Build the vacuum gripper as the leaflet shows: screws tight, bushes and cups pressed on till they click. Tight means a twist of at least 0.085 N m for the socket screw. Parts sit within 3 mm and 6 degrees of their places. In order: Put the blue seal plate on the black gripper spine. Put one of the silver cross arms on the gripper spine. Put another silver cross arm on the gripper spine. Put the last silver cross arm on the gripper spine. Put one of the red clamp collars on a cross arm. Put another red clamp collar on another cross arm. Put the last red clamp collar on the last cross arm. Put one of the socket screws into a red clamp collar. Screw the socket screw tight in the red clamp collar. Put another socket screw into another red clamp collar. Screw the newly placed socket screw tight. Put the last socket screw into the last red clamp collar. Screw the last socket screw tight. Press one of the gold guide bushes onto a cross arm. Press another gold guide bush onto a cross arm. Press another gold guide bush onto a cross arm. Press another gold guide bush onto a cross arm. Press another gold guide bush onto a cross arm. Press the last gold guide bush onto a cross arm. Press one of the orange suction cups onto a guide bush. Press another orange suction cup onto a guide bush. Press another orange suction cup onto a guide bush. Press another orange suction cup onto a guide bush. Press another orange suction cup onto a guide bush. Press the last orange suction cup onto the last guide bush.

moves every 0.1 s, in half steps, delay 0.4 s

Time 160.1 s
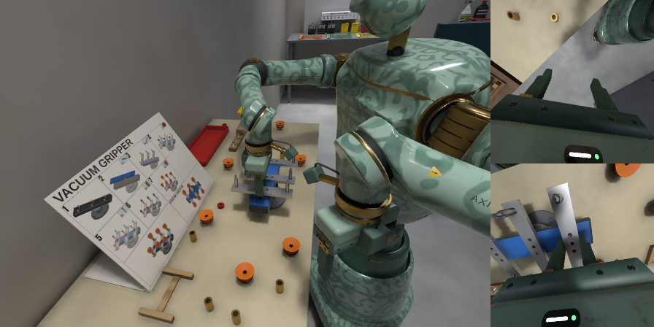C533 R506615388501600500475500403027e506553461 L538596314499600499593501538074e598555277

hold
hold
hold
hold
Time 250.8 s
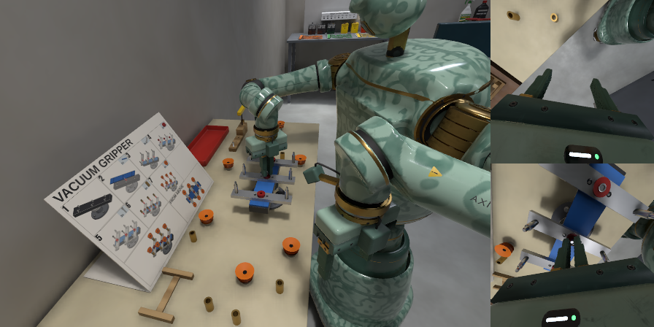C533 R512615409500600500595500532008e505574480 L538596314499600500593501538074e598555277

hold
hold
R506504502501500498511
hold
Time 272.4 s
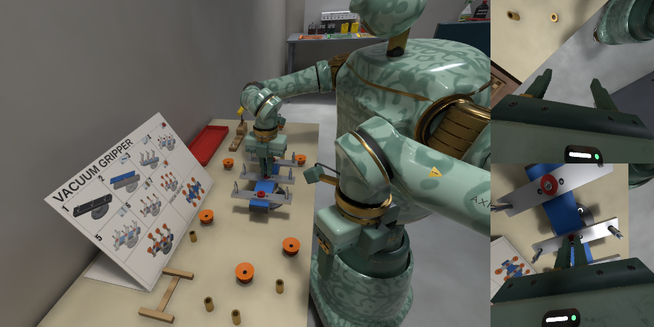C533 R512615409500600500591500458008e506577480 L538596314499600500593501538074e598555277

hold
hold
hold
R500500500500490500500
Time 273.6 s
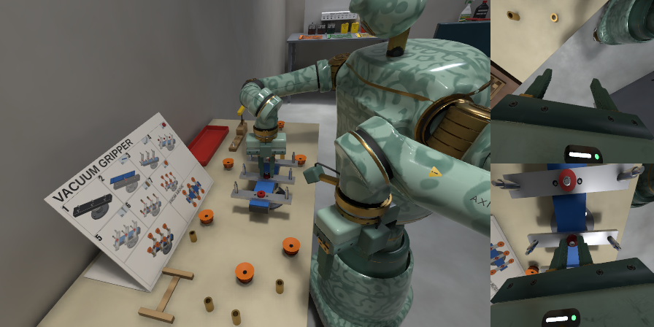C533 R512615409500600500600500500019e505574480 L538596314499600500593501538074e598555277

R502498501500398500500
R500498500501398498500e499480502
R500498500501400498500
R500500500500400500500
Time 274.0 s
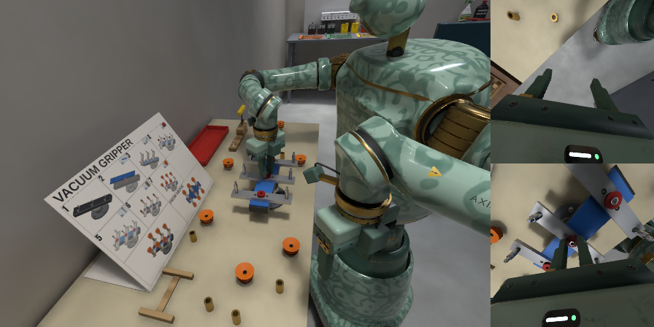C533 R512615409500600500571500571019e505566481 L538596314499600500593501538074e598555277

R502500501500398500500
R502498501500398500500
R500498500500400500500
R500498500500400500500
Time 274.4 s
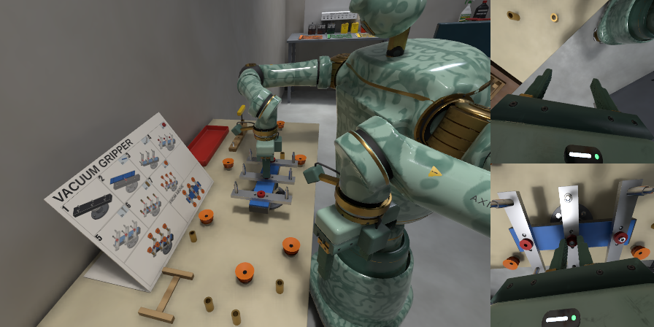C533 R512615409500600500500500600019e504561481 L538596314499600500593501538074e598555277

R502500501500398500500
R501500503500398500500
R499498502500398500500
R500498500501400498500
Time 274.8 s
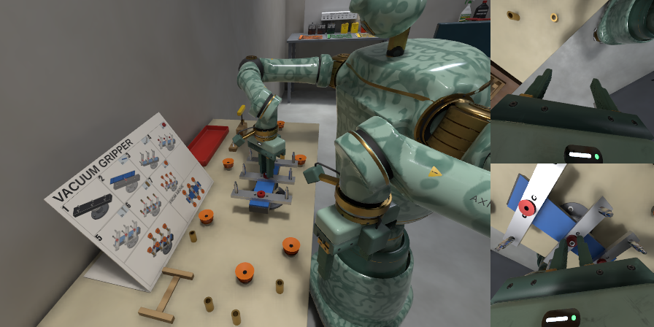C533 R512615409500600500430500571019e505555481 L538596314499600500593501538074e598555277

R502498501501400498500
R502498501500398500500
R502500501500398500500
R500498500500400500500
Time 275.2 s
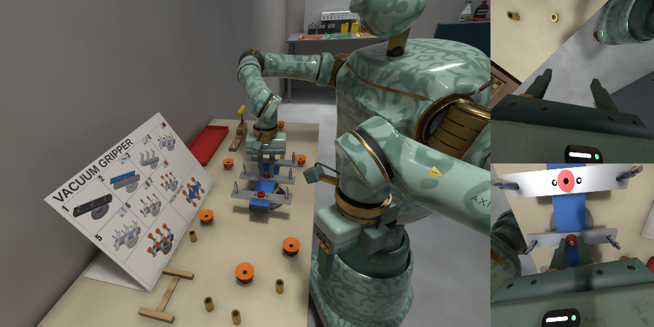C533 R512615409500600500400500500019e505549481 L538596314499600500593501538074e598555277

R500498500500400500500
R500498500500398500500
R502500501500398500500
R500500500500422500500
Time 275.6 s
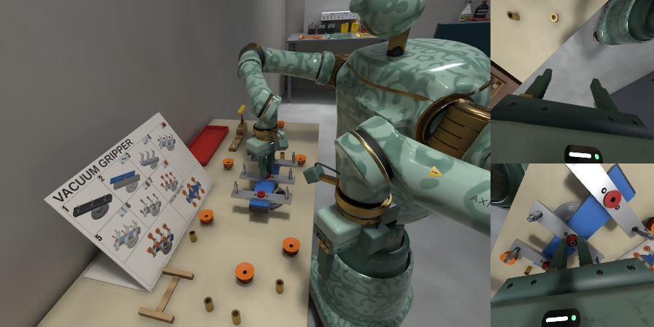C533 R512615409500600500429500429019e506545480 L538596314499600500593501538074e598555277

R502500501502464501500
R500498500
R500498500500500500500
hold
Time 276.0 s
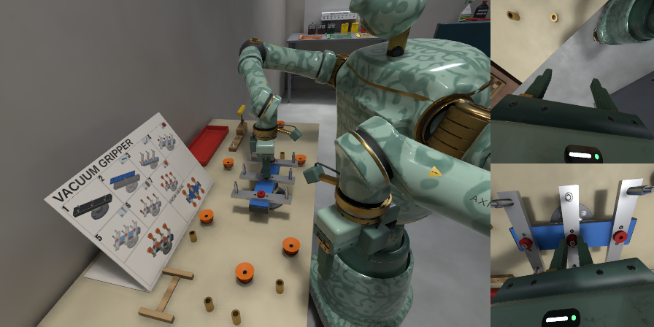C533 R512615409500600499497499400019e506541480 L538596314499600500593501538074e598555277

R502500501500500500481
hold
hold
hold
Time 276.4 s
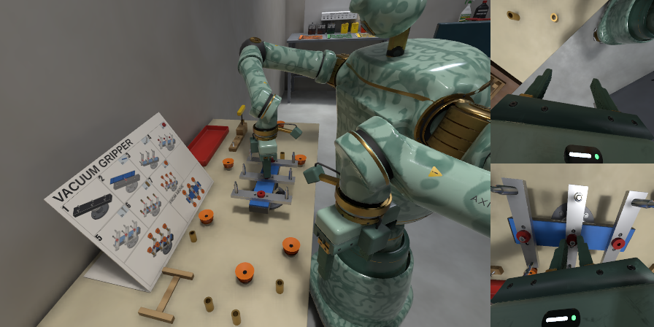C533 R512615409500600500506500400019e507540479 L538596314499600500593501538074e598555277

R501500503500526500500
R501500503500568500500
R501500503498596499500e495524507
R501500503498604499500
R501500503500604500500
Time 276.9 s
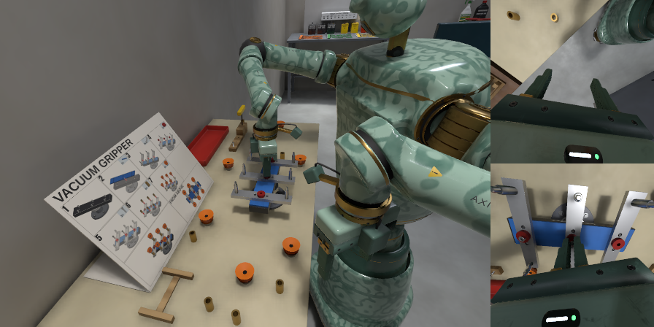C533 R512615409500600500506500400008e507540479 L538596314499600500593501538074e598555277

R502500501500604500500
R502500501500604500500
R501500503500604500500
R501500503500604500500
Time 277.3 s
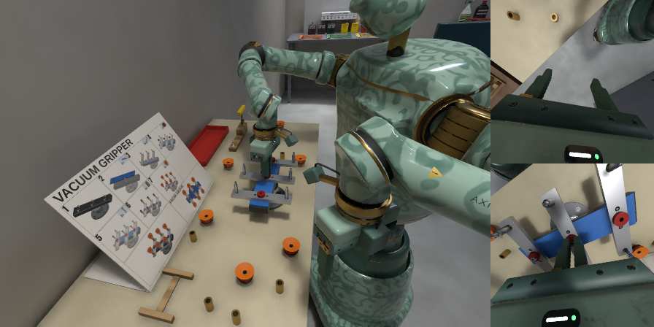C533 R512615409500600500445500416008e506544480 L538596314499600500593501538074e598555277

R501500503499604502500
R502500501499606502500
R502500501498604499500
R502500501498604499500
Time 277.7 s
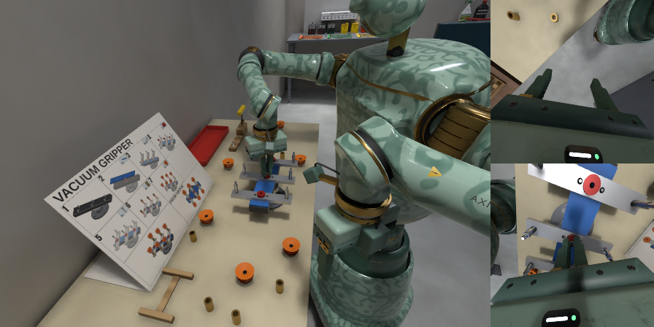C533 R512615409500600500402500481008e505548480 L538596314499600500593501538074e598555277

R501500503500604500500
R501500503500604500500
R501500503500604500500
R502500501500604500500
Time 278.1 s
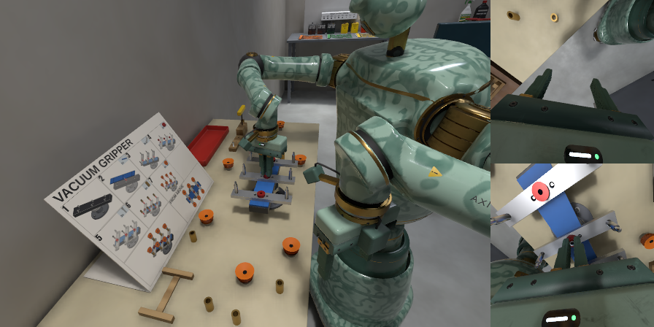C533 R512615409500600500419500558008e505553481 L538596314499600500593501538074e598555277

R502500501500604500500e500536500
R502500501500604500500
R501500503500604500500
R501500503498604499500
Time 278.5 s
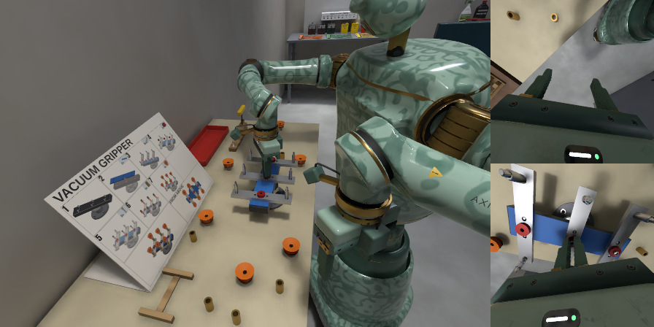C533 R512615409500600500486500599008e504558482 L538596314499600500593501538074e598555277

R501500503498604499500
R502500501500604500500
R502500501500604500500
R502500501500604500500
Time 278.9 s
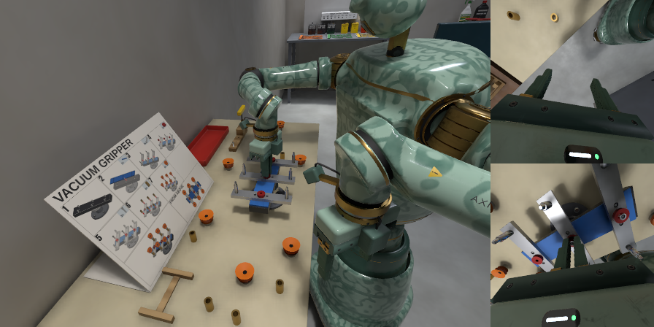C533 R512615409500600500561500579008e505565481 L538596314499600500593501538074e598555277

R501500503500604500500
R501500503500580500500
R502500501500536500500
R502500501500508500500
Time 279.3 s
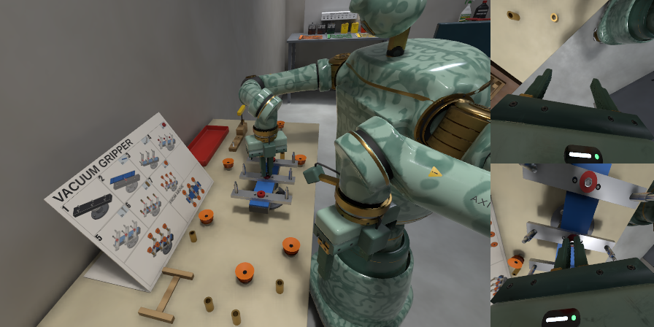C533 R512615409500600500599500510008e505572481 L538596314499600500593501538074e598555277

hold
hold
R501500503500500500511
hold
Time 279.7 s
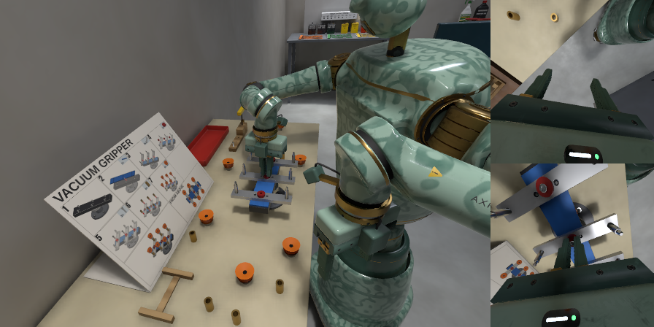C533 R512615409501600500589500455008e506576480 L538596314499600500593501538074e598555277

hold
hold
R500500500500490500500
R500500500500476500500
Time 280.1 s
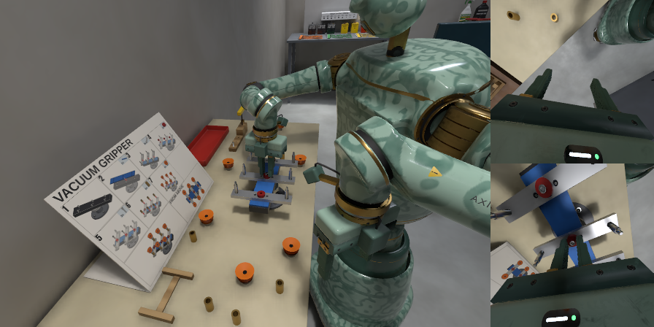C533 R512615409501600500589500455019e506576480 L538596314499600500593501538074e598555277

R502500501500452500500
R502500501500422500500
R502500501500404500500
R500500500500400500500
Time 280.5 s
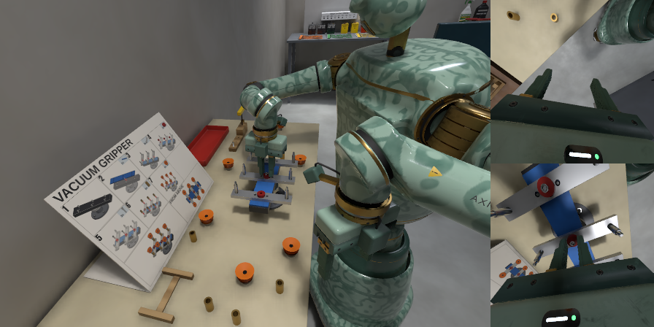C533 R512615409501600500592499460019e506576480 L538596314499600500593501538074e598555277

R500500500500400500500
R499500502500398500500
R501500503500398500500e499476504
R502500501500400500500
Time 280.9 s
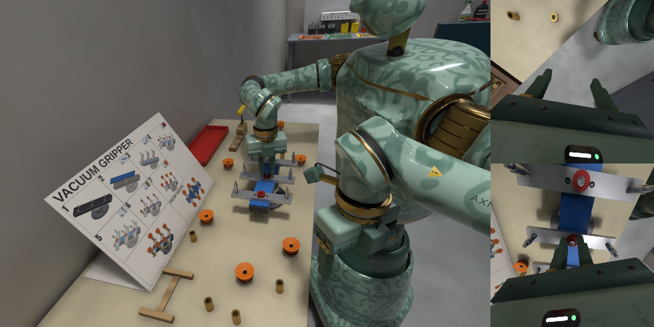C533 R512615409500600500598500520019e505571481 L538596314499600500593501538074e598555277

R500500500500398500500
R500500500500398500500
R500500500500400500500
R502500501500400500500
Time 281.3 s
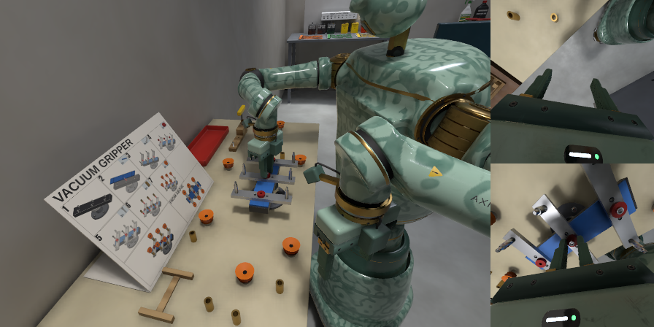C533 R512615409501600500555500583019e505565482 L538596314499600500593501538074e598555277

R502500501500398500500
R502500501500398500500
R502500501500400500500
R500498500500400500500
